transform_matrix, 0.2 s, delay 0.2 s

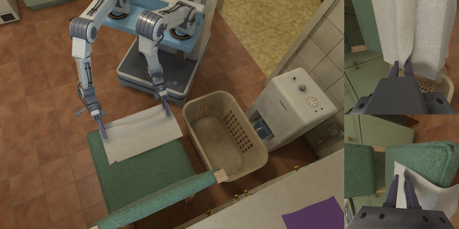R 898 16 520, 63 62 -46, -33 -33 -89, 16. L 657 258 516, 47 47 -75, -53 -53 -66, 16. Camera 1167 431 1606, -42 -12 -90, -36 93 4
right matrix: 0.704 -0.331 0.628 0.898 -0.710 -0.325 0.625 0.016 -0.002 -0.886 -0.464 0.520; gripper: 0.016
left matrix: 0.706 -0.530 0.470 0.657 -0.708 -0.529 0.468 0.258 0.001 -0.663 -0.749 0.516; gripper: 0.016

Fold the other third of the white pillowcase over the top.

right matrix: 0.704 -0.330 0.630 0.873 -0.711 -0.325 0.624 -0.010 -0.001 -0.886 -0.463 0.532
left matrix: 0.706 -0.528 0.472 0.636 -0.708 -0.528 0.469 0.237 0.002 -0.666 -0.746 0.534
